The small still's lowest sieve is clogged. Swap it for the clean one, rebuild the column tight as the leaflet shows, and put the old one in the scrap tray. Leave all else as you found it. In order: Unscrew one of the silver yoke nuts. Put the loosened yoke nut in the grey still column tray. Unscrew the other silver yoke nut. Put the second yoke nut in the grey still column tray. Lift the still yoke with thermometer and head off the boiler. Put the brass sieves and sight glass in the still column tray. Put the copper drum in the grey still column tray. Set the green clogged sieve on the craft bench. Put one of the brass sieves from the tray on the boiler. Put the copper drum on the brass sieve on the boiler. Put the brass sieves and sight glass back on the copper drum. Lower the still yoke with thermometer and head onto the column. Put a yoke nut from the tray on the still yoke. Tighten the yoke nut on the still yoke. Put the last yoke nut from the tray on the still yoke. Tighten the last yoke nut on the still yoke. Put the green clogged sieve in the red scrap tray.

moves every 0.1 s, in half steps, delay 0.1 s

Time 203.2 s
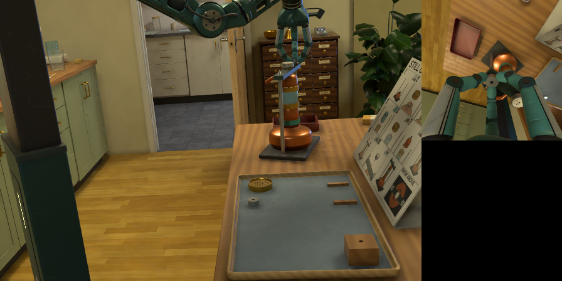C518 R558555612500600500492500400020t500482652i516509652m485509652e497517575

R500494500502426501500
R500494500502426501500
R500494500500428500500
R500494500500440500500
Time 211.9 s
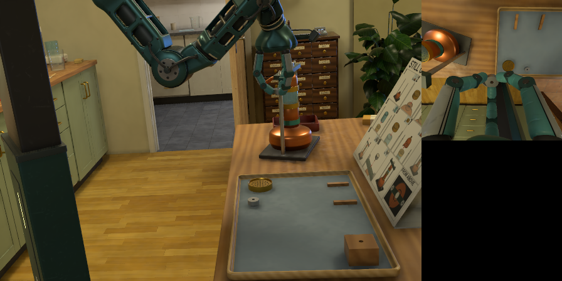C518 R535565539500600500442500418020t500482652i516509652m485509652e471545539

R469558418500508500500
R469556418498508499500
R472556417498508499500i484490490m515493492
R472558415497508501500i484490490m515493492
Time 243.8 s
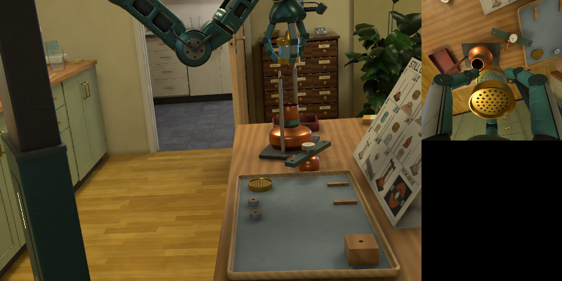C518 R549548573501600500417501444053t500465652i530517652m469518652e485536557

R493506418499504502500
R492514420500504500500m517489494
R491524422500506500500m517489494
R489534423m516489494
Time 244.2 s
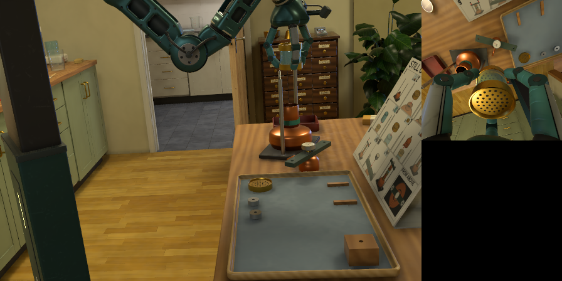C518 R547551556500600501416501446053t500466652i530517652m469518652e482538548

R488540424497504501500m516489494
R485542425498506499500m516489494
R487540426500506500500m516489494
R487542426500504500500m516489494
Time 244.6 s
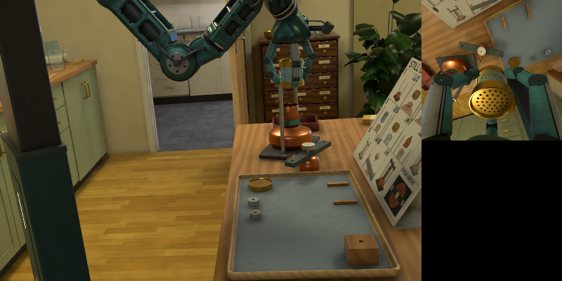C518 R544560540500600500414500450053t500466652i530517652m469518652e477541541

R488542424500504500500m516489494
R487544426500504500500m516489494
R489542427498506499500m516489494
R489540427m516489494
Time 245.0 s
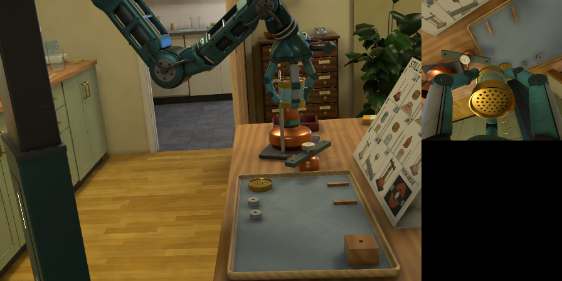C518 R542570523500600500412500453053t500466652i530517652m469518652e472543535

R486538428500504500500m516489494
R486540428500504500500m516489494
R487544426500506500500m516489494
R485544425498506499500m516488494
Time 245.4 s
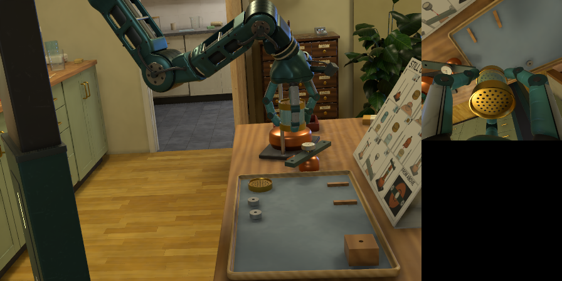C518 R540578509500600500411500455053t500466652i530517652m469518652e469543529

R485542425498504499500m516488494
R488542429498504499500m516488494
R489544432500506500500m516488494
R491552441m516488494
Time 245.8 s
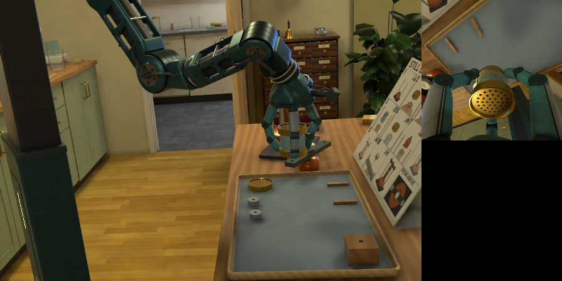C518 R537588494500600500409500458053t500466652i530517652m469518652e468542523

R492562455498504499500m516488494
R496572470m516488494
R498576479498502499500m516488494
R499570488m516488494
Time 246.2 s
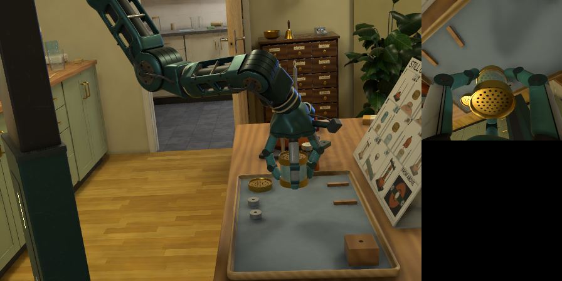C518 R536602485500600500408500461053t500466652i530517652m469518652e469540519

R500560496m516488494
R501542498m516488494
R499528502m516488494
R499516502m516488494
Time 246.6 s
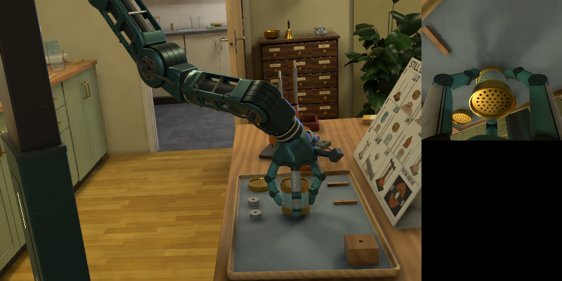C518 R536614484500600500408500461053t500466652i530517652m469518652e470538518

R500510500m516488494
R500506500m516488494
R498506499t500513496m516488494
R497506501m516488494
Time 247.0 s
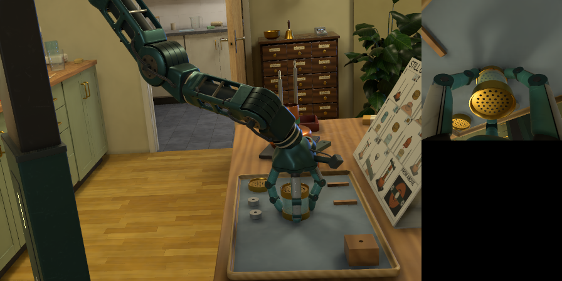C518 R536615484500600499408500461053t500466652i530517652m469518652e471537517

Rm516488494
Rm516488494
Rm516488494
R497506501t500510497i488493496m512491496
R499504502t500503499i496498499m504497499
R499502502t500499500i501500500m499500500
R500502500502500501500t500499500m499501500
Rt500498500i501501500m499501500
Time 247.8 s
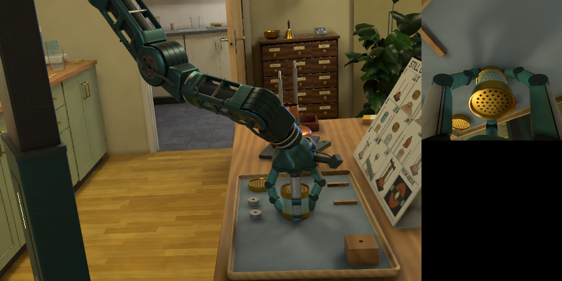C518 R536615484500600500408500461056t500464652i531518652m468519652e471537517

R500498500t500498500i502501500m498501500
R499492502t500494500i505503500m495503500
R499482502t500490500i509505500m491505500
R500470500m493504500
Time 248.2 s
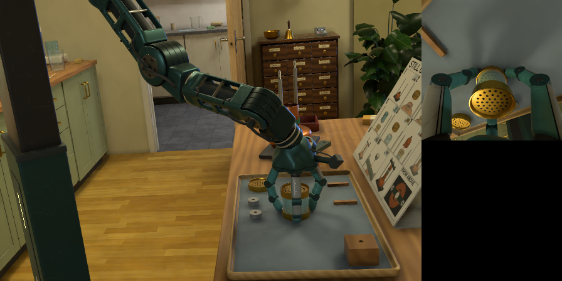C518 R536614484500600500408500461064t500460652i534520652m465520652e470538517

R501456498
R500446500
R499444502
R500444500
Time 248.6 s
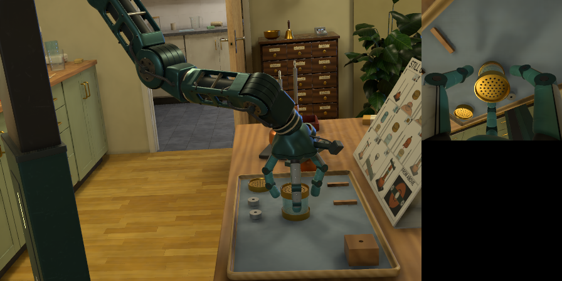C518 R536605484500600500408500461077t500453652i540523652m459524652e469540519

R502450501
R501458498
R500472500
R500484500
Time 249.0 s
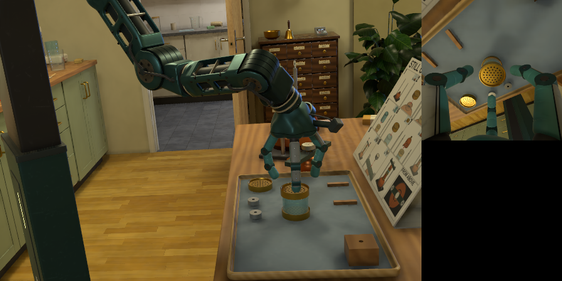C518 R536595484500600500408500461078t500453652i541523652m459524652e469540519

hold
hold
hold
R501488507t500501500i499499500m501499500
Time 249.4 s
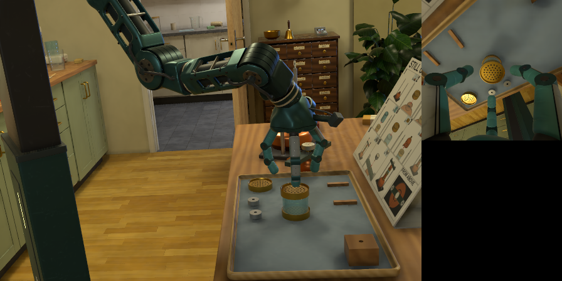C518 R536594484500600500408500461078t500453652i541523652m459524652e469539519

R502472514500498500500t500505500i494496500m506496500
R503454528500496500500t500502500i498499500m502499500
R503444541500494500500t500504500i496498500m504498500
R507442562500494500500t500499500i501501500m499500500
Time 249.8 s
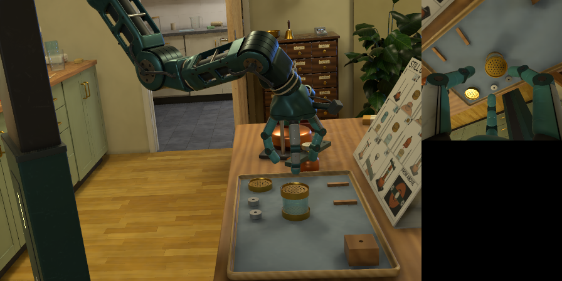C518 R537585489500600500409500459071t500456652i537522652m462522652e469541521

R510444579500494500500
R513448589500494500500t500499500
R514450590502494501500
R516450591502494501500
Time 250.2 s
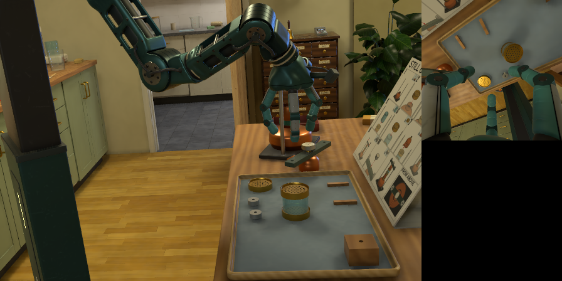C518 R539574507501600500411501455072t500456652i538522652m462522652e470543528

R516450591502494501500
R516452591500494500500
R516452591500494500500
R516450591
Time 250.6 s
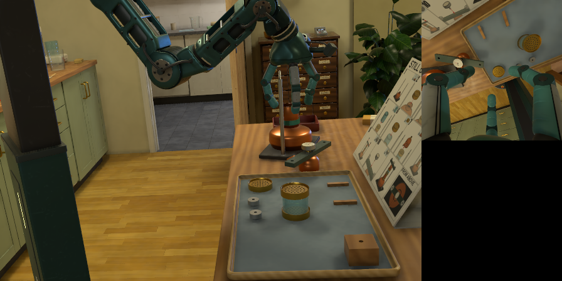C518 R542564526501600500413501451072t500456652i538522652m462522652e474542536

R515450592502496501500
R515450592502494501500
R515452592500494500500
R513458593500494500500
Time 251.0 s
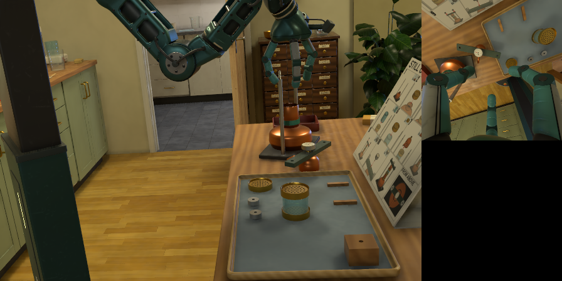C518 R546554545501600500415500448072t500456652i538522652m462522652e481539543

R510462594502494501500
R511472597502494501500
R511482602500494500500
R509492607500494500500
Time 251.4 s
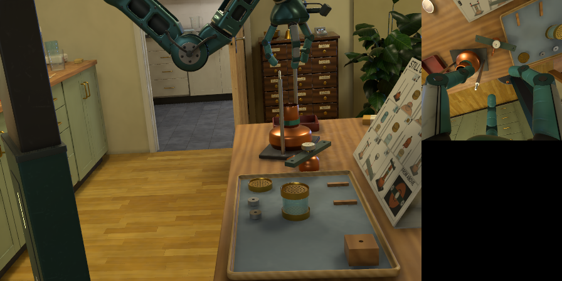C518 R548548565500600500417500444072t500456652i538522652m462522652e485535554

R506496608500494500500
R504502603500494500500
R504512594
R503532571501496498500
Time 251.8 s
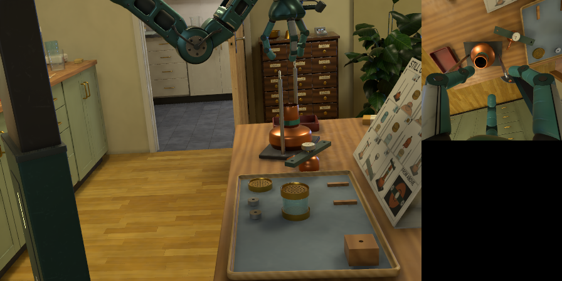C518 R549548587500600500419500441072t500456652i538522652m462522652e486533565

R503556547
R503580523
R502594510
R501594503
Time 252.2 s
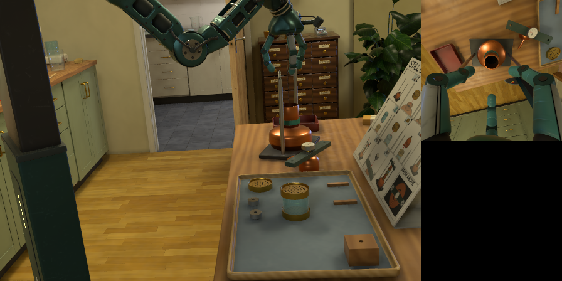C518 R550563593500600500420500440072t500456652i538522652m462522652e480538567

R500582500
R500562500
R500542500
R500522500
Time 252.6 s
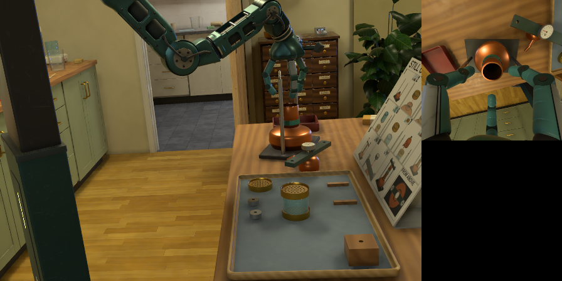C518 R550577594500600500420500440072t500456652i538522652m462522652e476541565

hold
hold
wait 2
R498504499t500501500i499499500m501499500
R498510499t500505499i494497499m506496499
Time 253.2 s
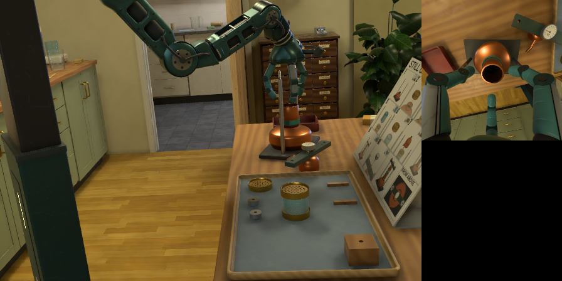C518 R550578593501600500420501440072t500456652i538522652m462522652e475542565

R499518497t500502500i499499500m502499500
R501522498t500503500i496498500m504498500
R501526498t500500501i501500501m499501501
R503528499
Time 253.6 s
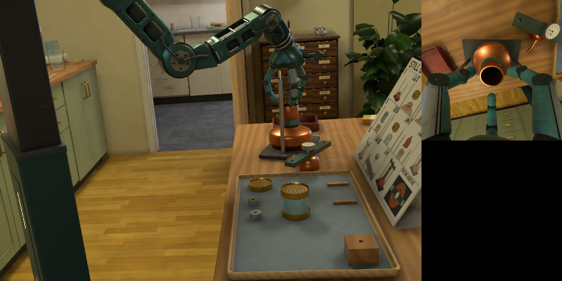C518 R550582593501600500420500440064t500459652i535520652m465520652e474542565

R501528498
R500522500500500500500
R500516500
R500512500
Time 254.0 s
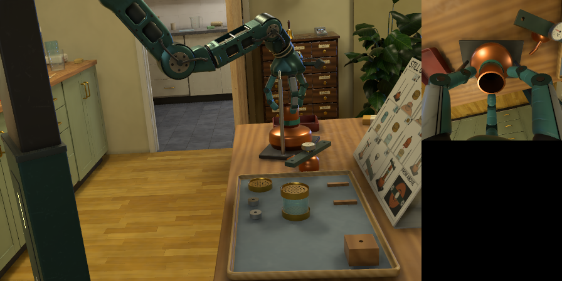C518 R550587593500600500420500440066t500459653i535520652m464521653e474543565

hold
hold
hold
Rt500505500i496498500m505497500
hold
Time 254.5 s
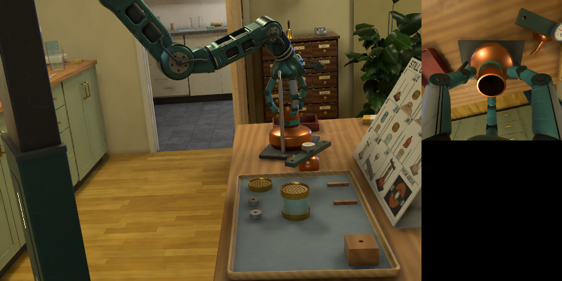C518 R550588593500600500420500440066t500459653i535520652m464521653e473543564

Rt500505500i496498500
Rt500505500i496498500m505497500
Rt500505500i496498500m505497500
Rt500505500i496498500m505497500
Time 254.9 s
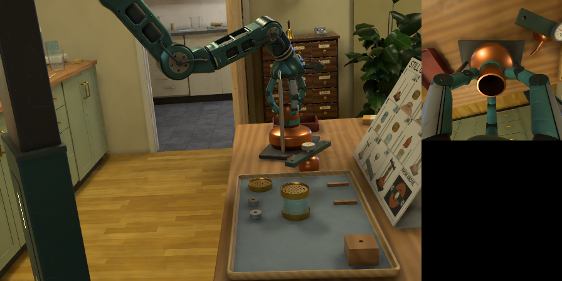C518 R550588593500600500420500440053t500466653i531518652m470517653e473543564

Rt500500499i496498500m500500499
Rt500502499i499500500m502499499
Rt500507498i494496498m509495497
Rt500513497i488493496m516491495
Rt500516495i483490493m520489492
hold
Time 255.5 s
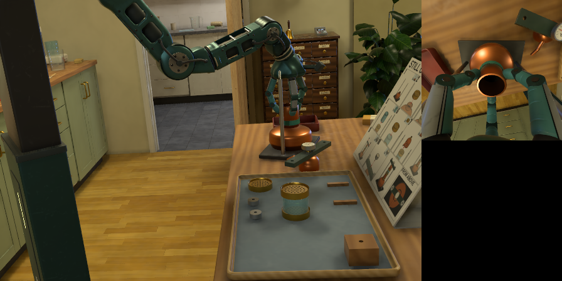C518 R550588593501600500420500440048t500468652i527516652m472516652e473543564

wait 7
R500496500
R500494500
R500492500
R498490499
R498488499
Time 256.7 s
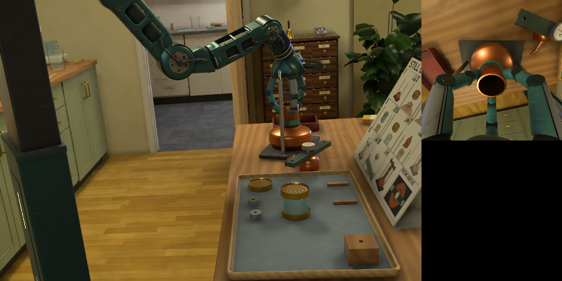C518 R550587593501600500420500440048t500468652i527516652m472516652e474543564

R498484499
R500480500
R500478500
R500480500
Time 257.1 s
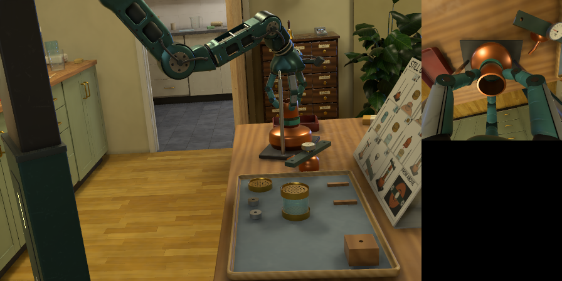C518 R550584593500600500420500440048t500468652i527516652m471516652e474543565

R500480500
R500484500
R500490500i485492494m518489493
hold
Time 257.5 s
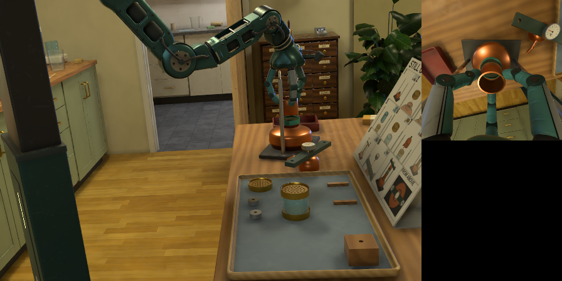C518 R550581593501600500420500440048t500468652i527516652m471516653e475542565

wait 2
Rt500521492i476487489m526483487
Rt500527489i470483484m532480482
Rt500527488i470483483m533480481
Rm533479481
R500496500m533479481
R500492500m533479481
R500486500m533479481
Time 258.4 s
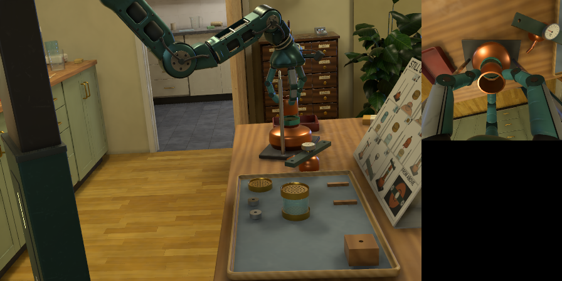C518 R550581593500600500420500440047t500468652i526515652m472516652e475542565

R500484500m533479481
R500480500i470484483m533479481
R500476500i470484483m533479481
R500476500i470484483m533479481
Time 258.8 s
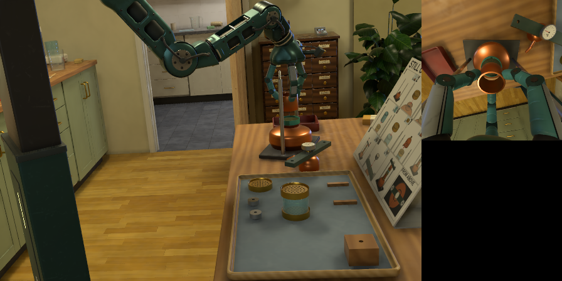C518 R550577593501600500420500440047t500468652i526515652m472516652e476541565

R500476500i470484483m533479481
R501478498i470484483m533479481
R501482498i470484483m532479481
Ri470484483m532479481
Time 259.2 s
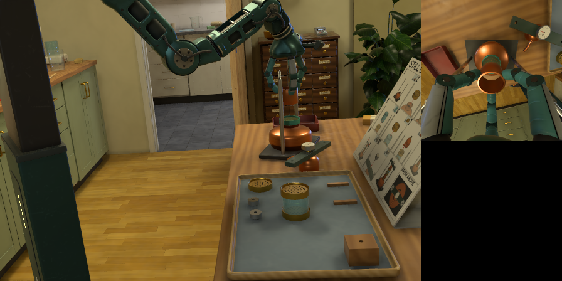C518 R550572593501600500420500440047t500468652i526515652m472516652e477540565

R500496500i470484483m532479481
Ri470484483m532478481
Ri470484483m532478481
R498496499i470484484m532478481
R497484501i470484484m532478481
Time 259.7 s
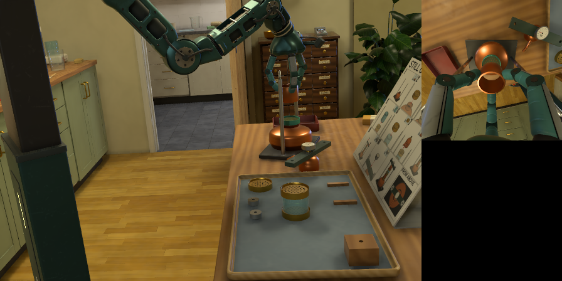C518 R550572593500600500420500440047t500468652i526515652m472516652e478540565

R497470501i470484483m532478481
R497452501i470484483m532478481
R497436501i470484483m532478481
R500418500i470484484m532478481
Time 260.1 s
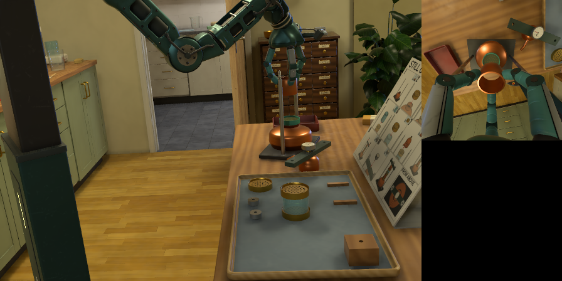C518 R550563593501600500420501440047t500468652i526515652m472516652e480538566

R499410497i470484484m532478481
R499414487i470484484m532478481
R499428473i470484483m532478481
R497448453i470484484m532478481
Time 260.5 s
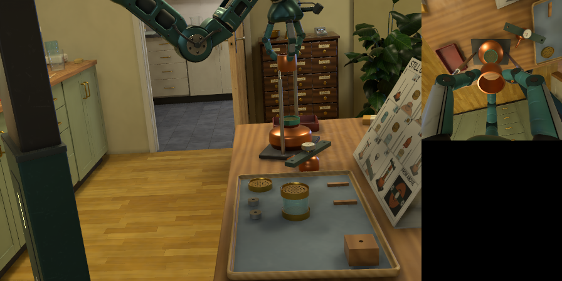C518 R550545589501600500420501440047t500468652i526515652m472516652e487532567

R495466432i470485484m532478481
R492484415i470485484m532478481
R492494406i471485484m532478481
R493500405i471485484m532477481
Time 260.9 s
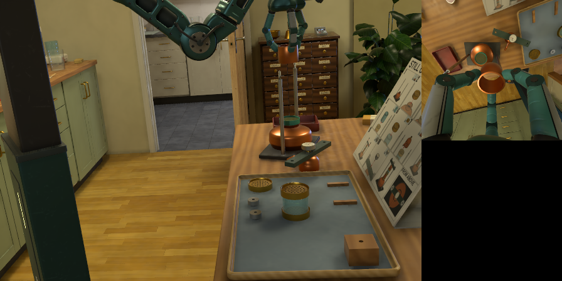C518 R548542574501600500420501440047t500468652i526515652m472516652e489532558

R494504405i471485484m532477481
R495516410499496502500i471485484m532477481
R492528415499494502500i471485484m532477481
R489542423500490500500i471485484m532477481
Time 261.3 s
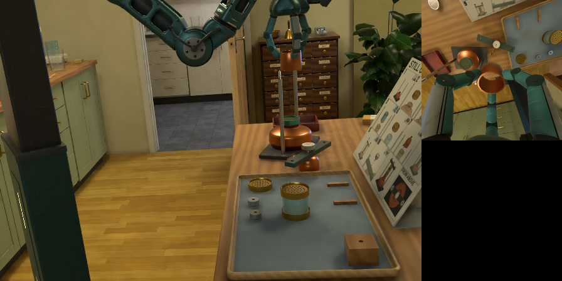C518 R547545555500600500421500439047t500468652i526515652m472516652e487534547

R489552427500488500500i471485484m532477481
R488560429500488500500t499527488i471485484m532477481
R490564430500488500500t499527488i471485485m532477481
R489568432500488500500t499527488i471485484m532477480
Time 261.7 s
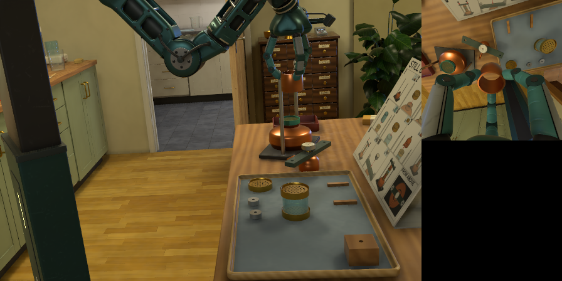C518 R545557540500600500427500432046t500468652i526515652m472516652e480539540

R488566433500488500500t499527488i471485484m532477480
R487566431498488499500t499527488i471485484m532477480
R488566429498486499500t499527488i471485484m532477480
R488564429500486500500t499527488i471485485m532477481
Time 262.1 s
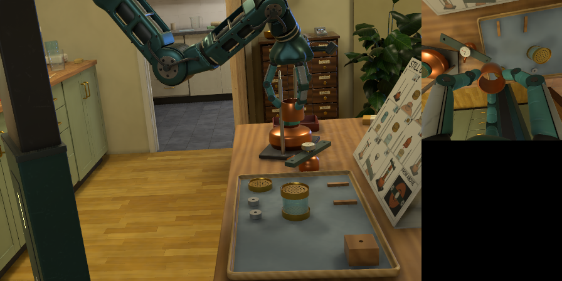C518 R542571525500600500433500425046t500468652i526515652m472516652e475541534

R489564432500488500500t499527488i471485485m532477481
R490570439500488500500t499527488i471485485m532477481
R492576450500488500500t499527488i471485485m532477481
R494582464498486499500t499527488i471485485m532477480
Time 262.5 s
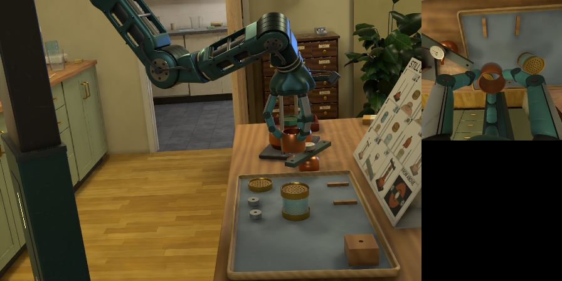C518 R540586513500600501440500420046t500468652i526515652m472516652e473541528

R497584477498488499500t499527488i471485485m532477480
R499576487t499527488i471486485m532477480
R501564494t499527488i472486485m532477480
R501546498t499527488i472486485m532477481
